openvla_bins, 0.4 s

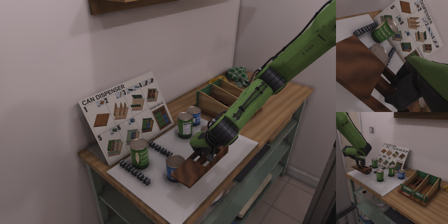R 134 163 916, 29 67 69, -72 -31 61, 3, tips 15 33 124, 16 59 125, 7 44 64, -10 38 58. Base. Camera 1541, -2 -86 -52

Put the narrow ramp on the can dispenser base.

104 117 137 127 94 118 0 128 128 128 128 128 128 128 128 128 128 128 128 128 128 128
